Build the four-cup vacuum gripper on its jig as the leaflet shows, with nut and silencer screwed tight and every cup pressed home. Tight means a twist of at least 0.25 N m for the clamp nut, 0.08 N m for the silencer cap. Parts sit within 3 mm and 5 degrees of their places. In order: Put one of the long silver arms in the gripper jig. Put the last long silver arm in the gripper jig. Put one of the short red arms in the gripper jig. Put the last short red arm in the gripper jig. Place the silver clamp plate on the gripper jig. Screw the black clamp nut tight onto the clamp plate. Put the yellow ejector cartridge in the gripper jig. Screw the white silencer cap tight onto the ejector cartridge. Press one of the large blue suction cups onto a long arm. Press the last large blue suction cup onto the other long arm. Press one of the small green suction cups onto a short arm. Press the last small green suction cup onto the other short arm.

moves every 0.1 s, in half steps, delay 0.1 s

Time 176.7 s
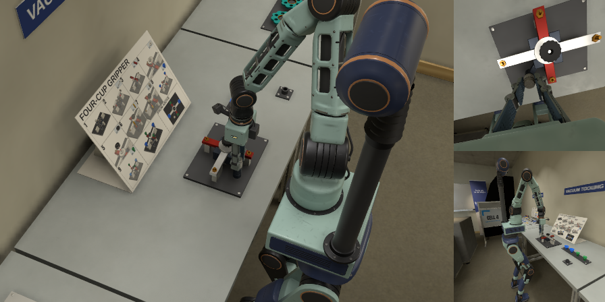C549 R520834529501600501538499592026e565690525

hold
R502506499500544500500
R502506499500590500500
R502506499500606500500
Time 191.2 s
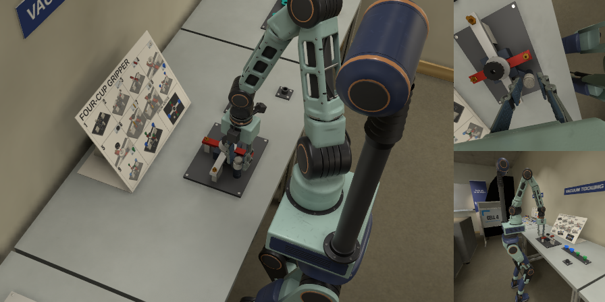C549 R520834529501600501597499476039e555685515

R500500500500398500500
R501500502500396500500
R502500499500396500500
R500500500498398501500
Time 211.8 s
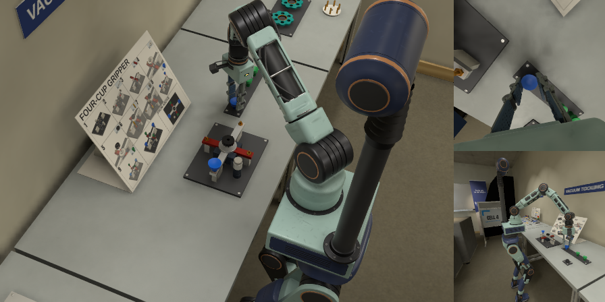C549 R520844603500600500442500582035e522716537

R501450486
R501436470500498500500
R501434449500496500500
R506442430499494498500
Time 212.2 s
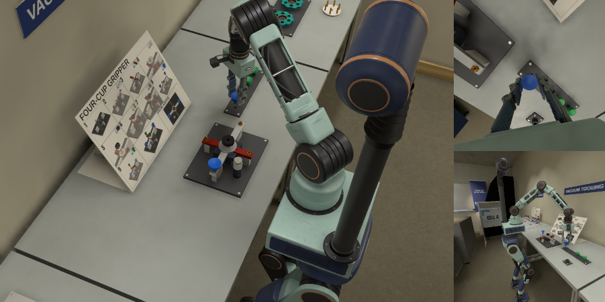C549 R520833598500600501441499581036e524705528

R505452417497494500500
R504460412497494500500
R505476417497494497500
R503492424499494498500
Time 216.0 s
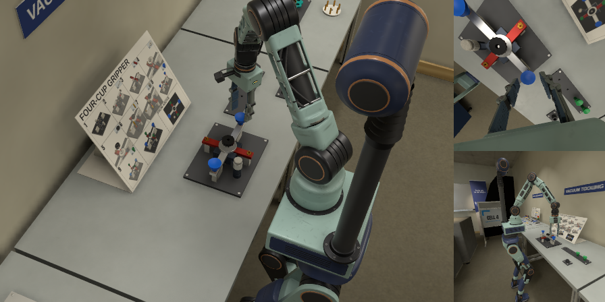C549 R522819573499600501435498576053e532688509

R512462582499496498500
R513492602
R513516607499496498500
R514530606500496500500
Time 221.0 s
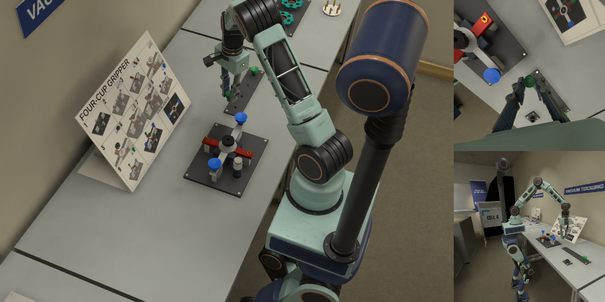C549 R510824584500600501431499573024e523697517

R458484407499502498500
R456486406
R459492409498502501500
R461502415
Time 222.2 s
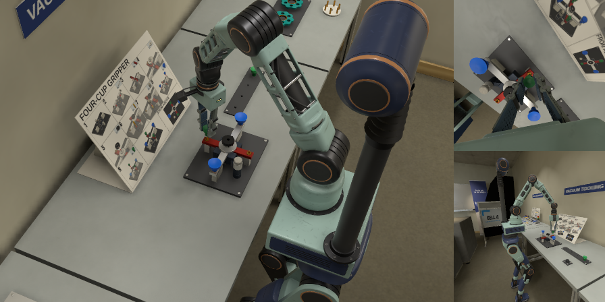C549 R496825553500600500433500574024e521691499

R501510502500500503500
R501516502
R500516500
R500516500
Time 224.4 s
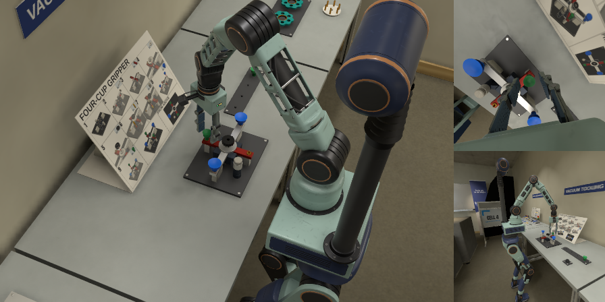C549 R496830553499600500433499574050e519692501

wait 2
R500490500
R500476500
R502456506
R507434518
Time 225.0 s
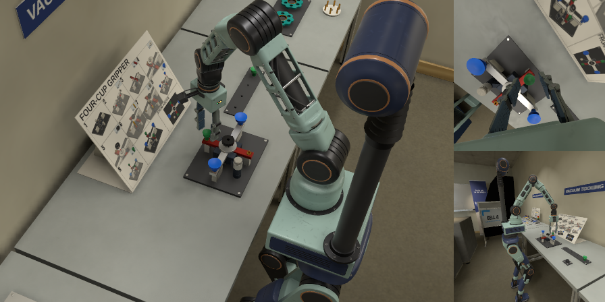C549 R496824554499600500433499574050e522690499

R515428540
R526442564499498498500
R535466584
R540490592499498498500
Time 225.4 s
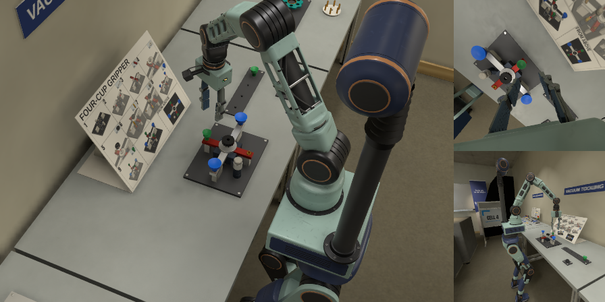C549 R502812566499600500433500574050e527688501

R541506594500498500500
R542514596
R539518595502498499500
R538518594
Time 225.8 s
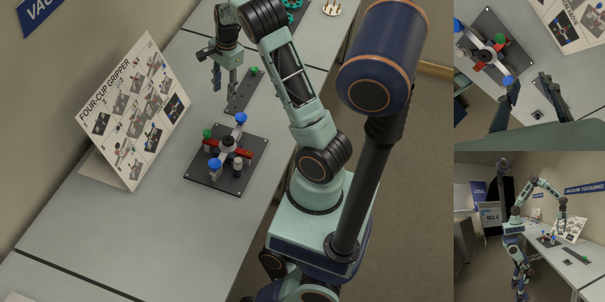C549 R511814587500600499432500573050e525696516

R540518592503498500500
R541518594
R541518594501498502500
R539520595
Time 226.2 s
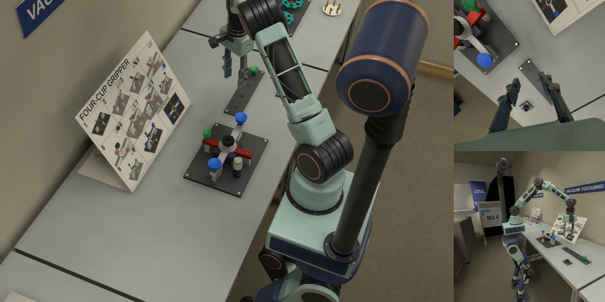C549 R520818607500600499431500572050e526706531

R540518592
R540518592502498499500
R538522594
R537530592
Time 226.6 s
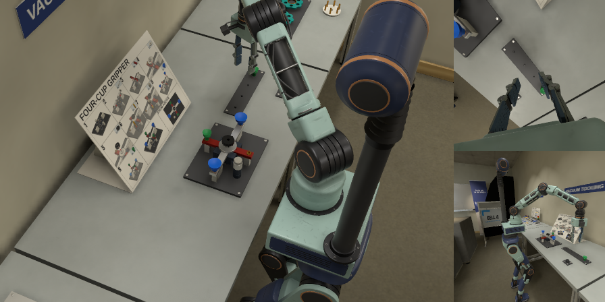C549 R529822628501600499430501571050e531721546

R536538585
R532548575503498500500
R523550554
R512546529
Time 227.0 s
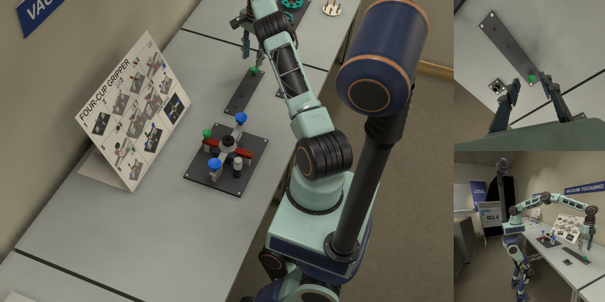C549 R536831643501600499429501570050e540742559

R502530512
R498514504
R498502501501500502500
R500500500
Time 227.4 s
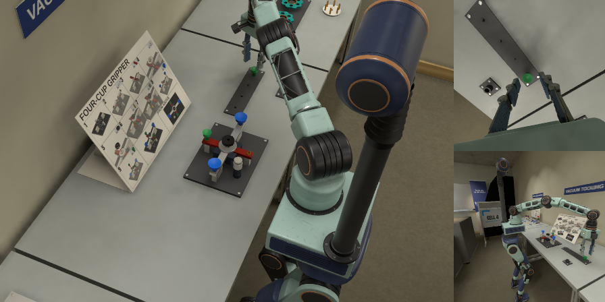C549 R536836645500600500429501570050e540745560

hold
R503504500
R509516498
R510526499
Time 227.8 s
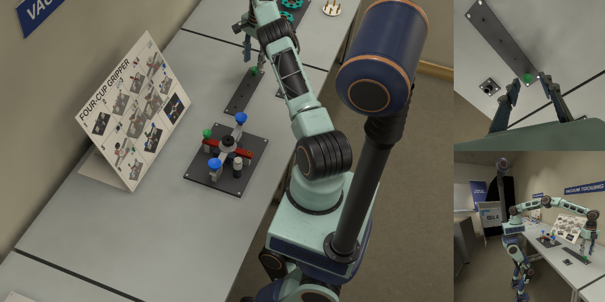C549 R537838645500600500429500570050e541745560

R507534499
R504536499
R503530500
R500520500
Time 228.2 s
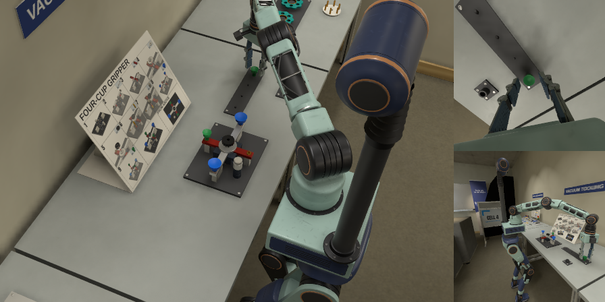C549 R538844645500600500429500570050e541749561

hold
hold
hold
hold
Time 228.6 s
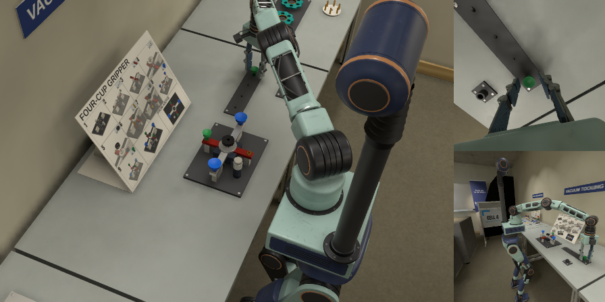C549 R538845645500600500429500570050e541750561

R500500500500500500460
R500500500500500500460
R500500500500500500460
R500500500500500500461
hold
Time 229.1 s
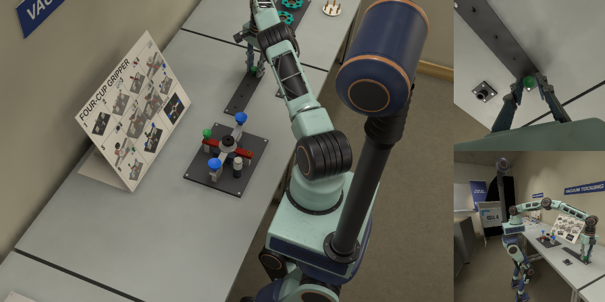C549 R538845645500600500429500570024e541749561

hold
hold
hold
R500492500
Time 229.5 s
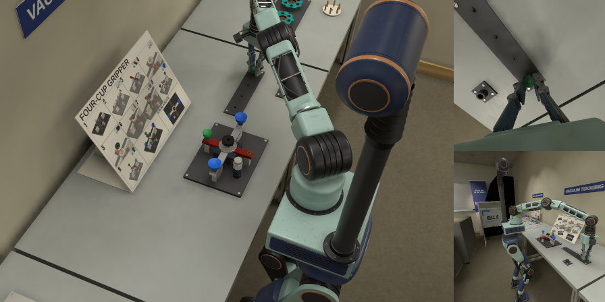C549 R538845645500600500429500570019e541749561

R500476500
R500456487
R497440460
R495438436
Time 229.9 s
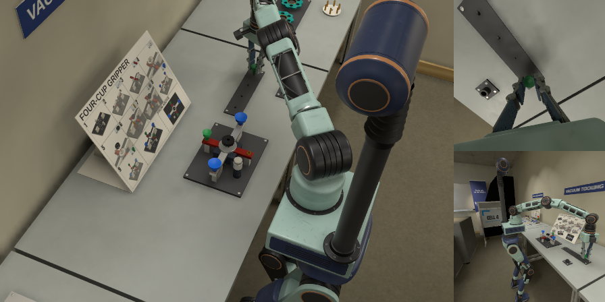C549 R538839643500600500429500570023e539739558

R493446414e461390439
R492460402e466398432
R490468396
R493472396
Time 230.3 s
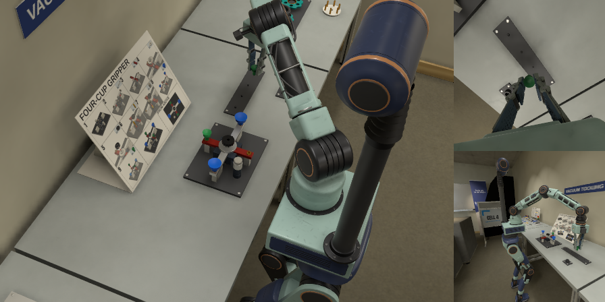C549 R536828624500600501429499570023e532715543

R493476396
R491476397
R491476397
R493476396
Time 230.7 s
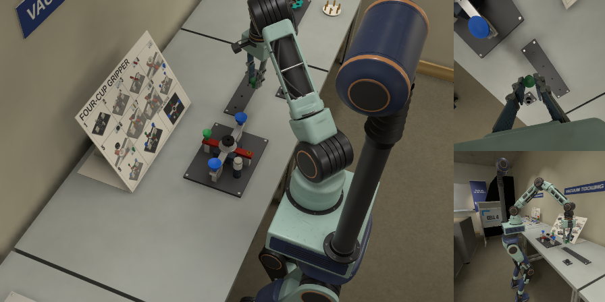C549 R534823601499600501429499570024e532699527

R491476397499500498500
R491474397
R491474397
R491476397
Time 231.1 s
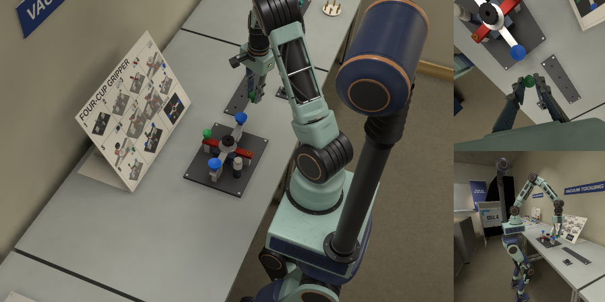C549 R532817578500600501429499570024e535687510

R493478396
R491484394
R491494394
R492516407
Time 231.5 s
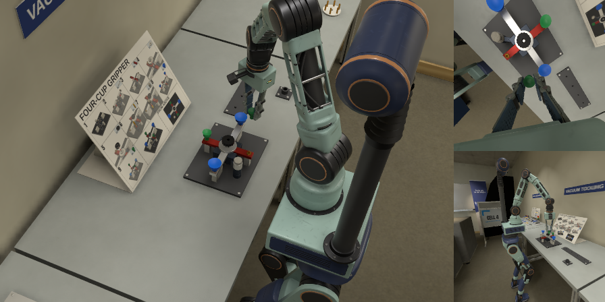C549 R530813555500600501429499570024e544679494

R493544424
R496556449
R499550474
R501532492
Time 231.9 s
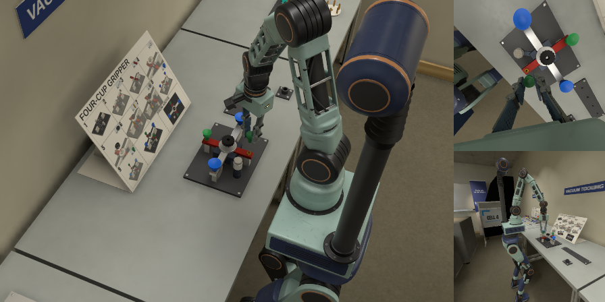C549 R529823540501600500429500570024e541680494

hold
hold
hold
hold
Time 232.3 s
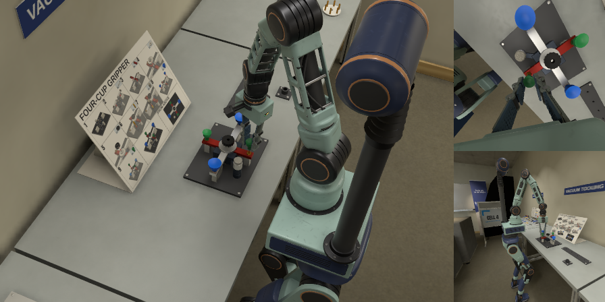C549 R529825540500600500429500570024e540681495

R498508501
R499514498
R499516498
R500514497
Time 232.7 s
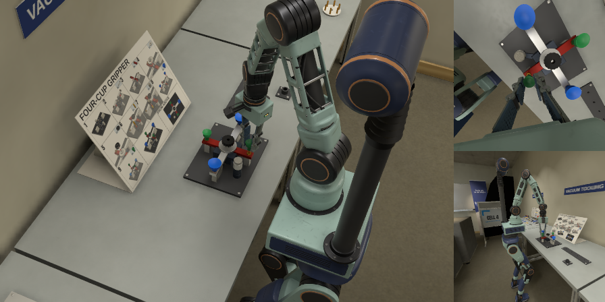C549 R529828540500600500429500570024e538682497

R500516500
R500518500
R500518500
R500518500
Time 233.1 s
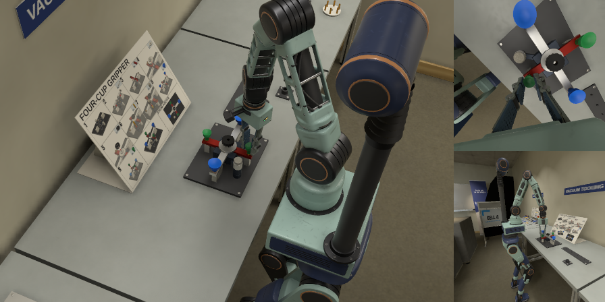C549 R529831540500600500429500570024e537683500

R500518500500500500500
hold
hold
R500506500
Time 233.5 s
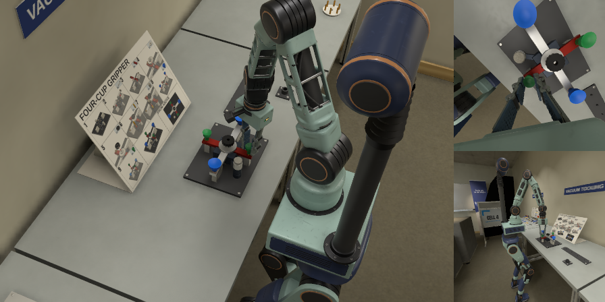C549 R529831540499600500429499570024e537683500

R500498500
R500496500
hold
hold
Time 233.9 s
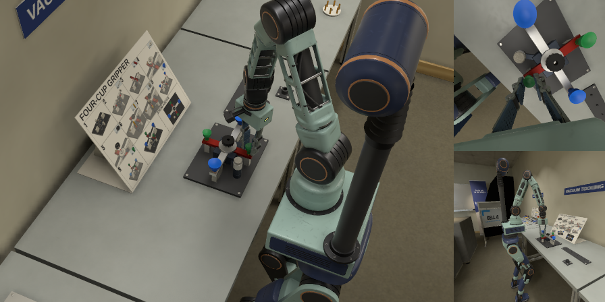C549 R529831540500600500429499570024e537683499

R500494500500500500540
R498494501500500500540
R498496501500500500539
R500500500
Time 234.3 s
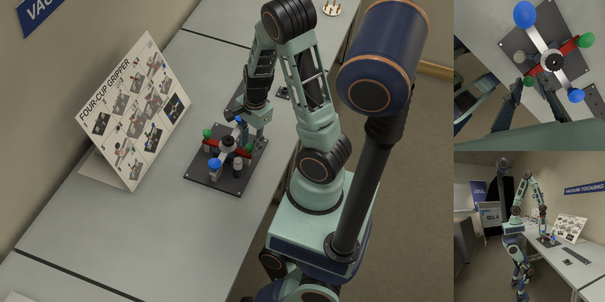C549 R528830540499600500429499571049e537683499

hold
hold
hold
hold
R500492500
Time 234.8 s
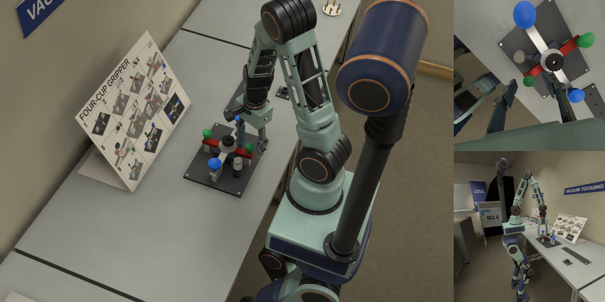C549 R529830540500600500429499570065e537683499

R500482500
R500464500
R498444501
R500428500
